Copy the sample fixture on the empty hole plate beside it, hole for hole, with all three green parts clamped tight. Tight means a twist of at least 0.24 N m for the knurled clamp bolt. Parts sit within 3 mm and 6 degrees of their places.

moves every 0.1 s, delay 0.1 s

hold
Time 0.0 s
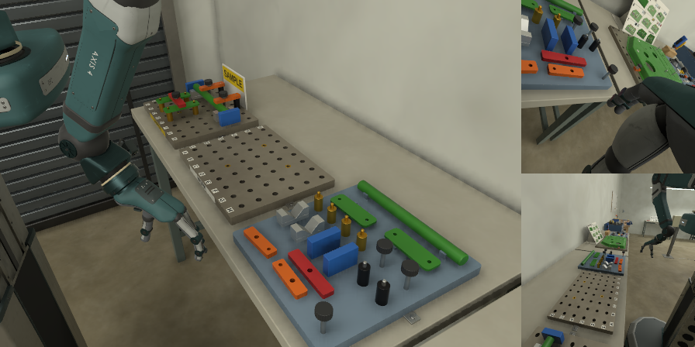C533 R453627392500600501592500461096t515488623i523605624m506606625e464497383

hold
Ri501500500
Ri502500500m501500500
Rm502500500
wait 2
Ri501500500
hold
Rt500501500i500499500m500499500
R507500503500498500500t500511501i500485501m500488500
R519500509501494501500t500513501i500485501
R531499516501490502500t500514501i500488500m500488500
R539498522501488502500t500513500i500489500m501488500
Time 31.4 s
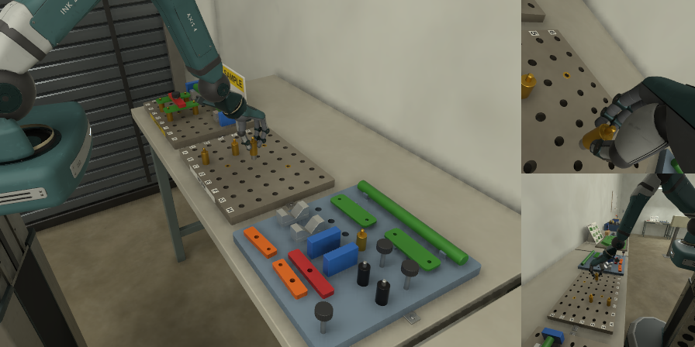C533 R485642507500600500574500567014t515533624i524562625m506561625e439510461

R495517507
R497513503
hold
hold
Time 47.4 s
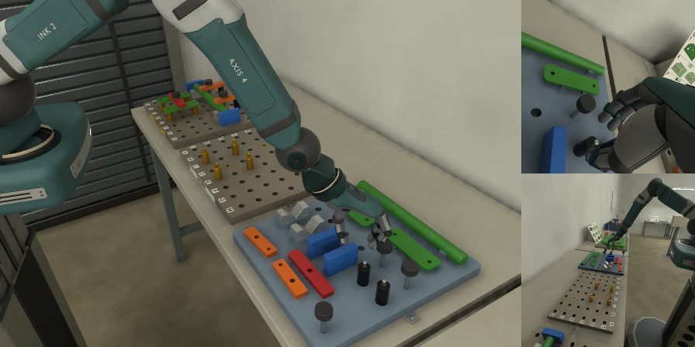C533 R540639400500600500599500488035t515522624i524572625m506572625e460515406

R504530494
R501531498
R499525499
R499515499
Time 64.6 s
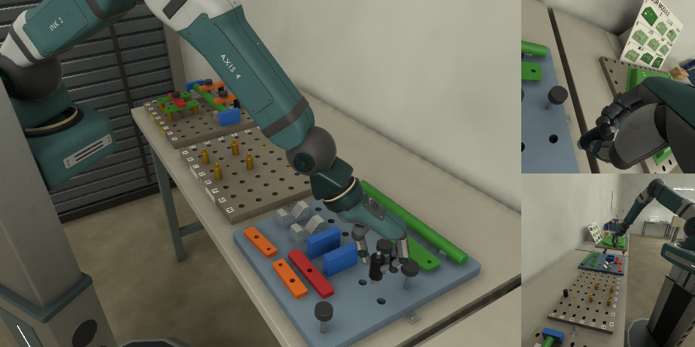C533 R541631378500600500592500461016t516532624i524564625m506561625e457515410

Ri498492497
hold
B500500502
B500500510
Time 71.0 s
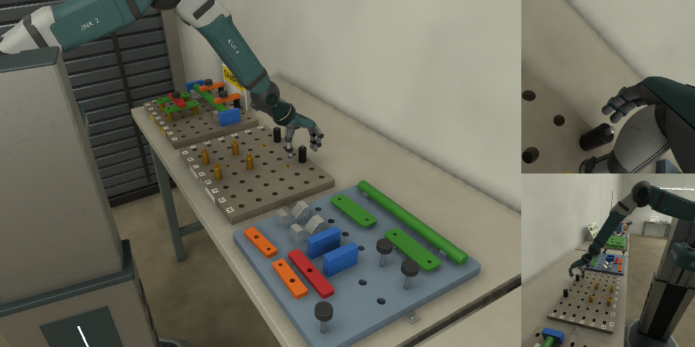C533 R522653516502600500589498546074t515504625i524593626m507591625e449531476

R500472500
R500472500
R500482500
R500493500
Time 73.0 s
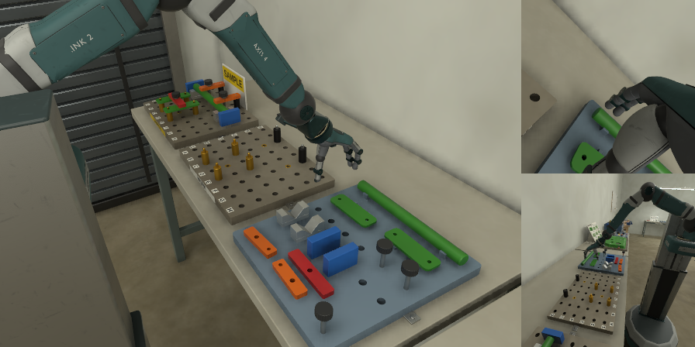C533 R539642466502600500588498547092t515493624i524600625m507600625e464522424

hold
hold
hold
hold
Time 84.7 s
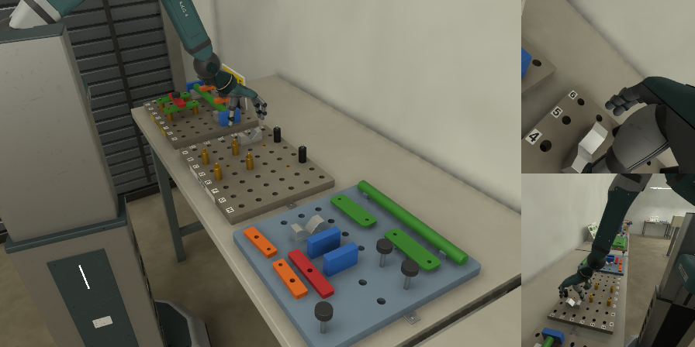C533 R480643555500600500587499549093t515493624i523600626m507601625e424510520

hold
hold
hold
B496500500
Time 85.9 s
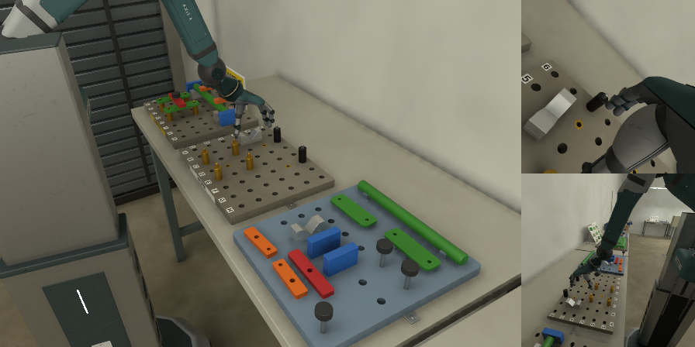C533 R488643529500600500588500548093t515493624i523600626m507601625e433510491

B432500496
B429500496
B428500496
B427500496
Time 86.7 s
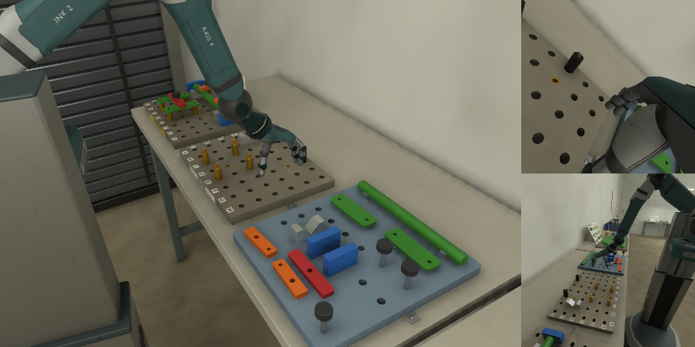C533 R507643471500600500589500546093t515493624i523600626m507601625e451510433

B442500496
B448500497
B455500498
B463500498
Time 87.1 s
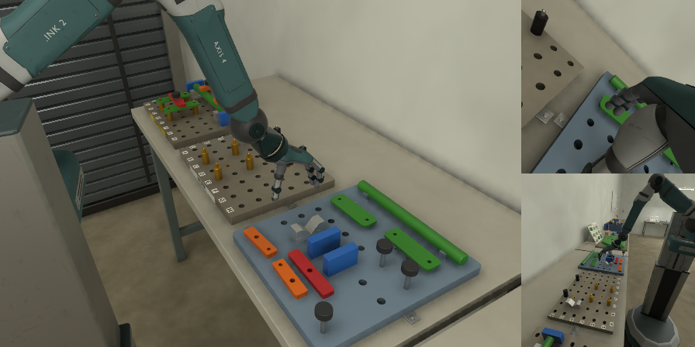C533 R513643449500600500589500545093t515493624i523600626m507601625e456510416

B471500498
R500500501 B480500499
B489500500
hold
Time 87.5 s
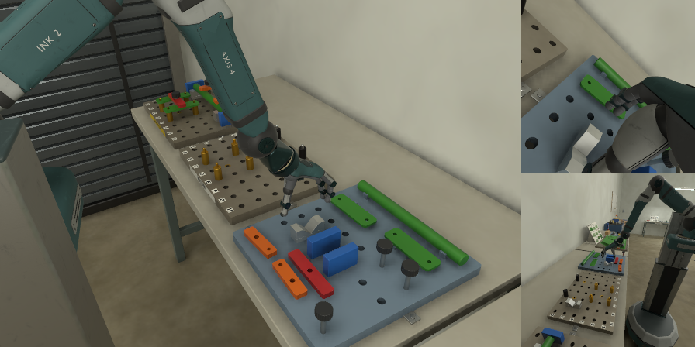C533 R518643435500600500589500545093t515493624i523600626m507601625e460510402

hold
hold
hold
hold
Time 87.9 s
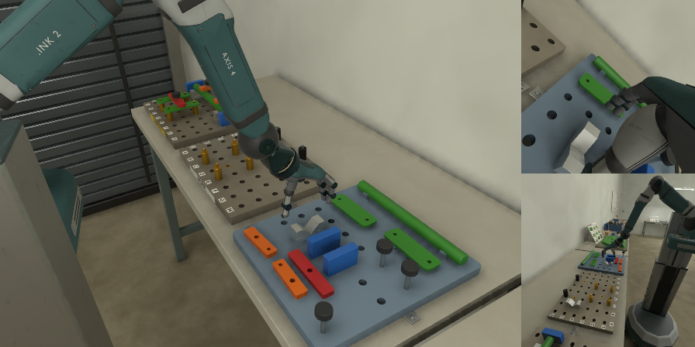C533 R518643436500600500589500545093t515493624i523600626m507601625e460510402

R500511499
R501522499499499500500
R501529499
R501529499
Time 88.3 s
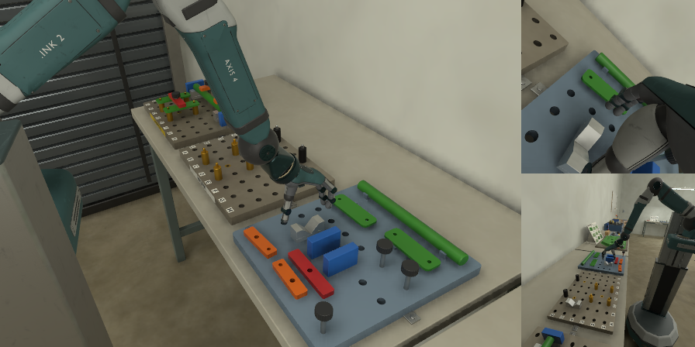C533 R518648435500600499589500546093t515493624i523600626m507601625e464516404

R499524499
R500517500
R500509500
hold
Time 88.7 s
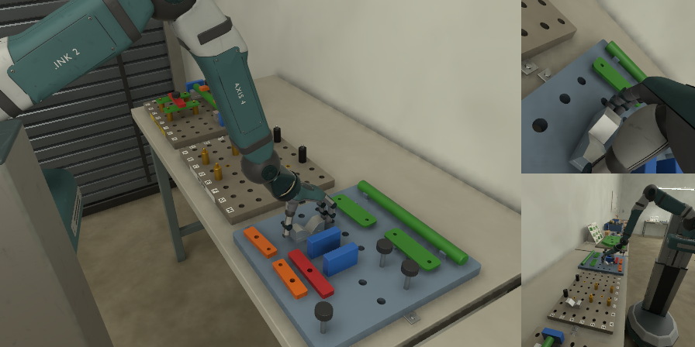C533 R518657435500600499589501546093t515493624i523600626m507601625e466522405

hold
hold
R500500499t500505500i500495500m500495500
hold
Rm500495500
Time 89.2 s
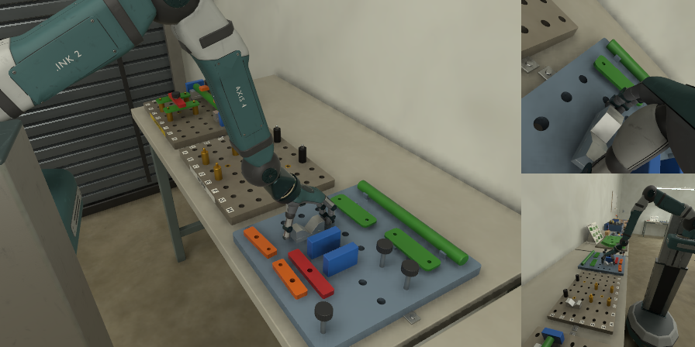C533 R518658435500600499589500546090t515494625i523599626m507600625e467522405

Rt500504500i501496500m500495500
Rt500504500i501496500m500495500
Rt500504500i500496500m500495500
Rt500504500i500496500m500495500
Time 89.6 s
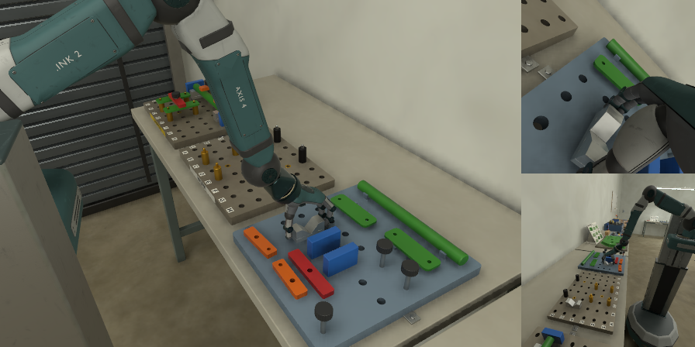C533 R518658435500600499589500546078t516500625i524593626m507593625e467522405

Rt500504500i500501500m499500500
Rt500499500i499500500m500499500
Rt500506500i500496500m500496500
Rt500514500i499491500m500491499
Rt501520499i500489500m500489499
R499499500
R499497500t501521499i499489500m500488499
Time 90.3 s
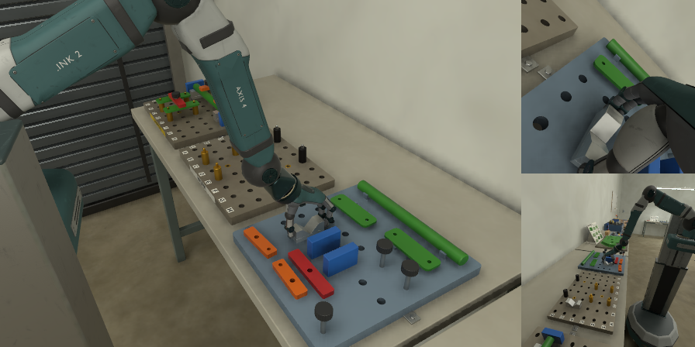C533 R518658435500600499589500546071t515505625i524591625m507591625e467522405

R500494500
R500492500i499488500
R500491499
R500490499
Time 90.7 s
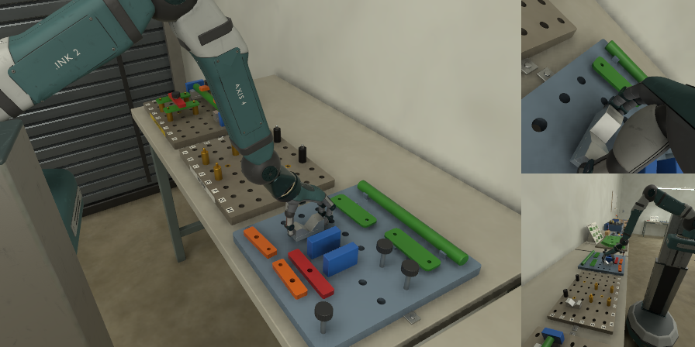C533 R518656435500600499589500546071t516505625i524590625m507590625e466521405

R499487500
R499483500
R500478502
R500475503
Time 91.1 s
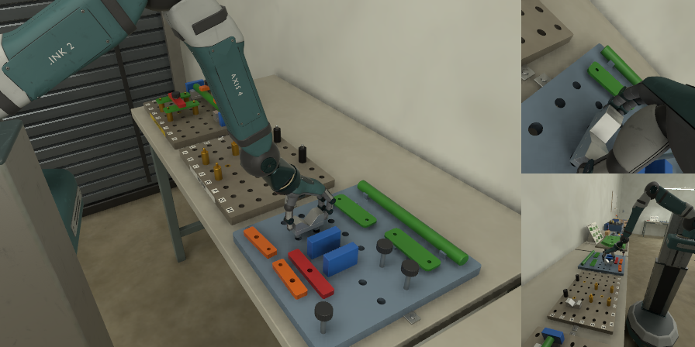C533 R518651435500600499589500546071t516505625i524590625m507590625e464517404

R500478506500499500500
R500486511500498500500
R500497516500497500500
R500507520500496500500
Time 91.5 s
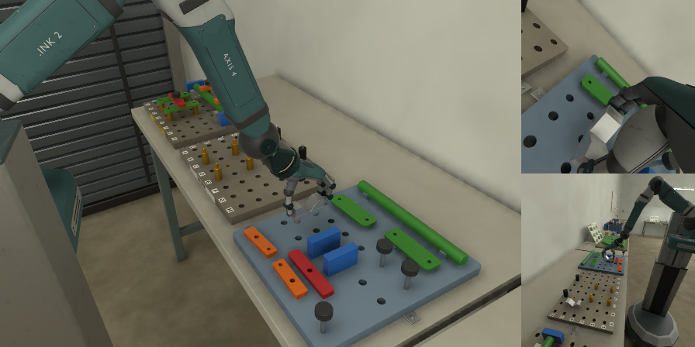C533 R518643437500600499588500547071t516505625i524590625m507590625e460511403

R499514522500496500500
R499517522500496500500
R498515517500497500500
R499508509
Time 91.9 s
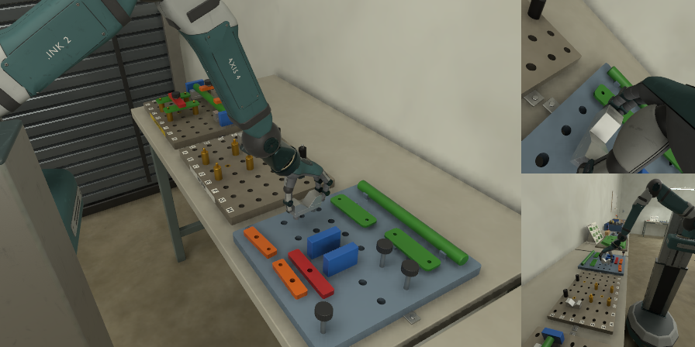C533 R518648446500600499585500552071t516505625i524590625m507590625e461516408

R499501503
hold
hold
hold
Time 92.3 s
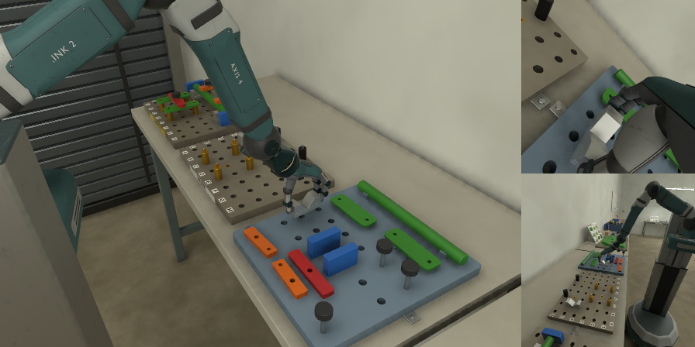C533 R517650448500600499585500553071t516505625i524590625m507590625e462518410

B501500499
B507500498
B518500496
B532500493
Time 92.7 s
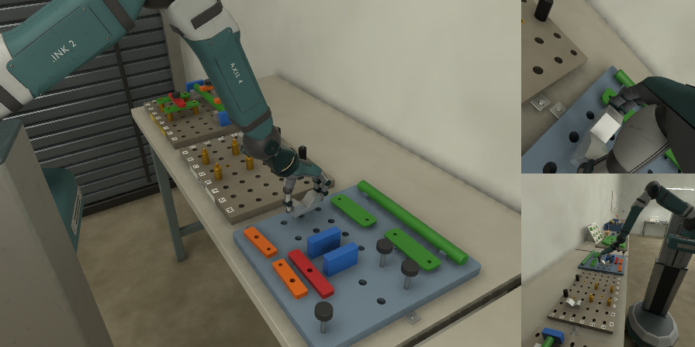C533 R517650450500600500585500552071t516505625i524590625m507590625e461518413

B545500491
B555499489
B561499487
B564499487
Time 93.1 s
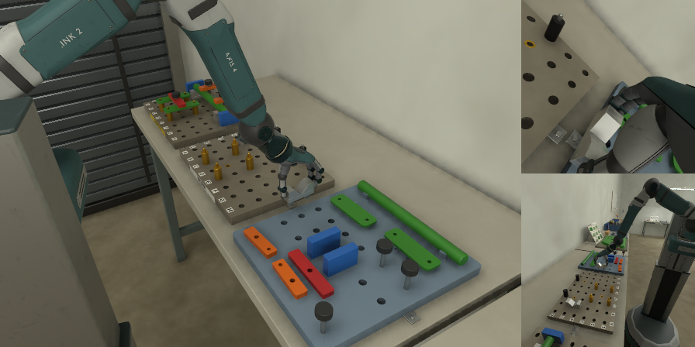C533 R515650465500600499587500550071t516505625i524590625m507590625e458518426

B565499488
B562499488
B555500489
B546500491
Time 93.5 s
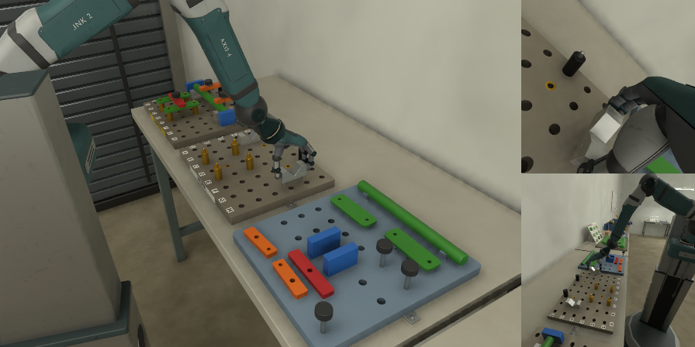C533 R512650487500600499588500547071t516505625i524590625m507590625e455518449

B535500492
B521500494
hold
hold
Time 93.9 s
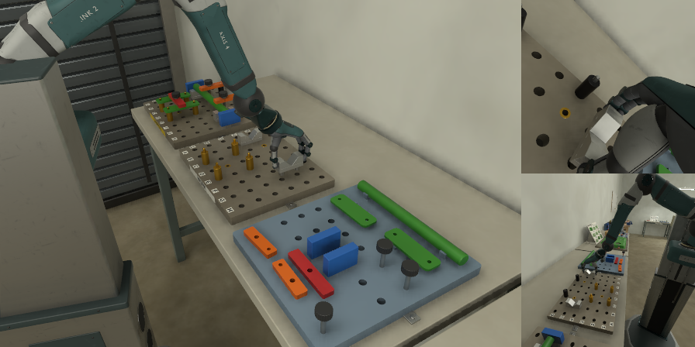C533 R511650497500600499589500545071t516505625i524590625m507590625e453518463

hold
hold
hold
hold
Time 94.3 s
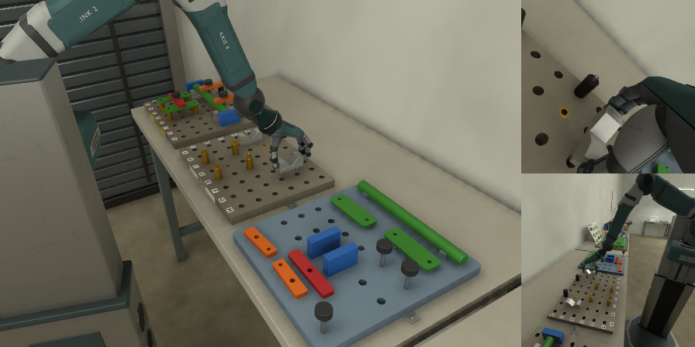C533 R511650496500600499589500545071t516505625i524590625m507590625e453518463

hold
hold
hold
R500503501
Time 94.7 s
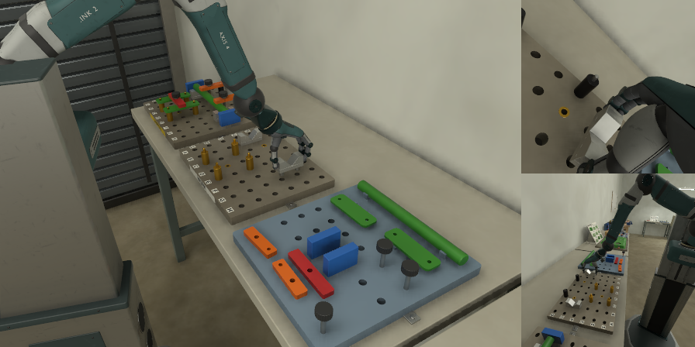C533 R511650496500600499589500545071t516505625i524590625m507590625e453518463

R500506501
R500505501
hold
hold
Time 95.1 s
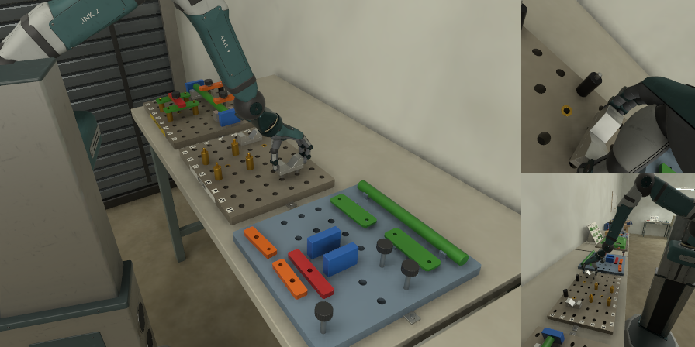C533 R512652497500600499589500545071t516505625i524590625m507590625e453520463

hold
R499500499499499500500
R499501499
R500504499
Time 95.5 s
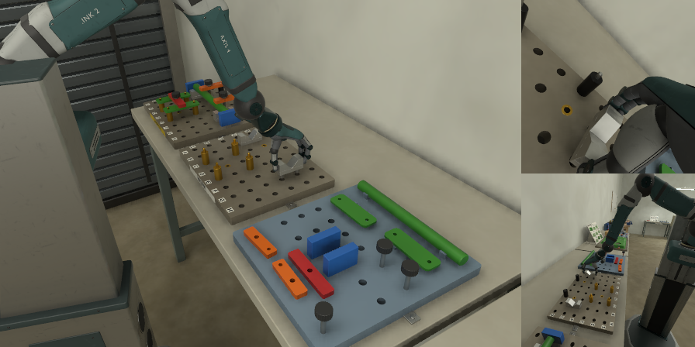C533 R511652496500600499589501546071t516505625i524590625m507590625e453520463

R500507500
R500509500
R500508500
R499509500
